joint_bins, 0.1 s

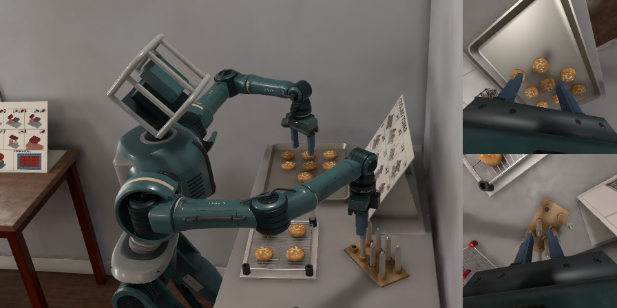R joints 94 9 -91 57 -87 92 -115, 572 -47 119, -1 0 -100, 29 96 0, 28. L joints 105 79 -99 112 -85 94 -102, 389 385 128, 0 0 -100, -71 71 0, 67. Torso joints 362. Base. Camera 539 -1399 1127, -19 85 -49, 98 16 -11

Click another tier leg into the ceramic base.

124 128 126 128 126 124 127 64 128 128 128 128 128 128 128 156 128 128 128 128
